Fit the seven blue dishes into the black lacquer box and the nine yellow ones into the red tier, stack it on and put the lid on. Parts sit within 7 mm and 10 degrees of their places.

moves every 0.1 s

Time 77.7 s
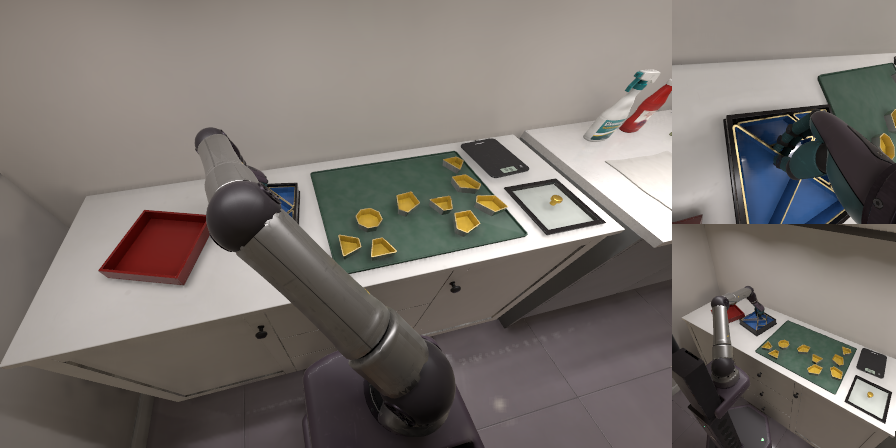C550 R431645399481596480560527575001t515538625i524554625m507554626r490543556l478542551e469566311

Rt500494499i500508500m500509499r500499502l500499501
Rt500494500i500509501m500509500r500498506l501497503
R502500499t500496500i500509501m499509500r500499504l500499504
Rt500499500i501508501r500499503l501499503
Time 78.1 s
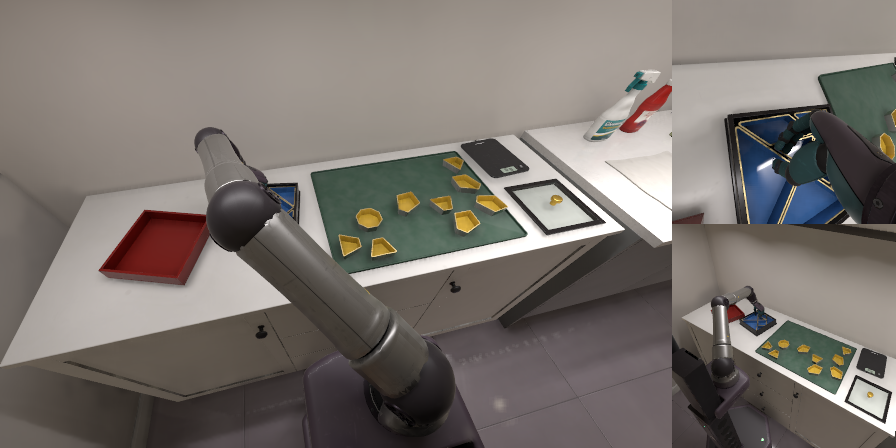C550 R431645399481596480560528575014t515532624i523560624m507562625r490541560l478540553e469566311

R503494500i501507501m499503501r500499505l501499506
R503481501500498500500m500498500r500499505
R515473500501492500500m500497500r500500504
R536472495501484500500i500498500m500497500r500500502
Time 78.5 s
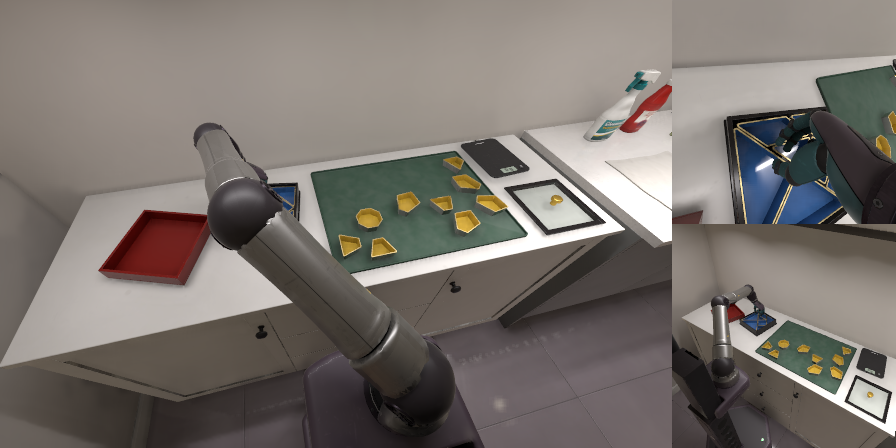C550 R432641399481596480558527577017t515532624i524566625m506563625r490540565l479539559e471564310

R558480491501477499500i500496500
R573488489501473499500i500496500
R580495489501470499500i500497500
R582499491501469499500
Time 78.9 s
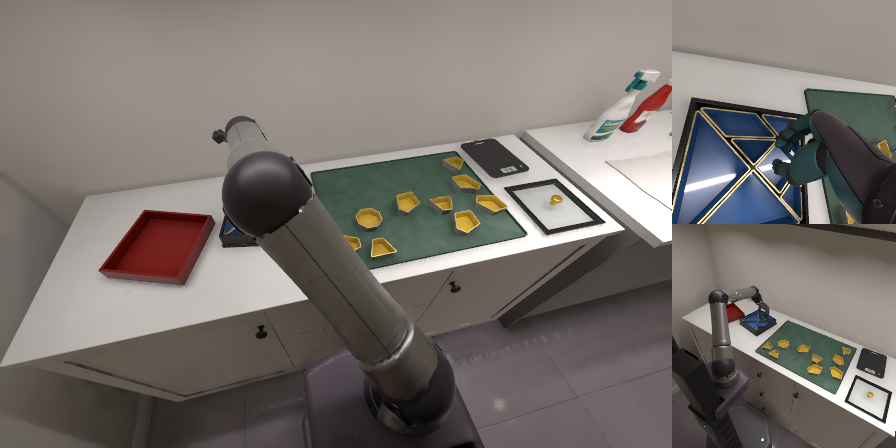C550 R452636397488596477536526590015t515532624i524562625m506562625r490540566l479539559e483549305

R582501491502468499500
R582501491502468499500
R583501491502468500500
R585501491502468500500
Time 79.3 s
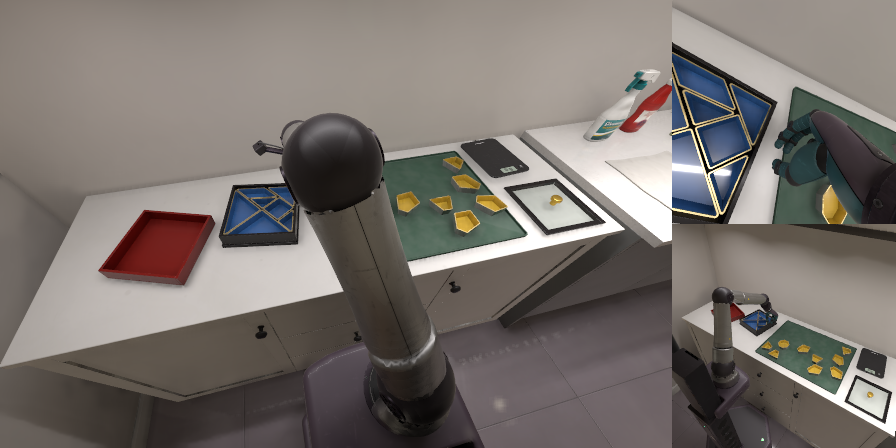C550 R478637394497597475503525597014t515532624i524561625m506562625r490540566l479539559e502538304

R587501492502468500500
R588501492502468500500
R587500491502468500500
R585500488502468500500
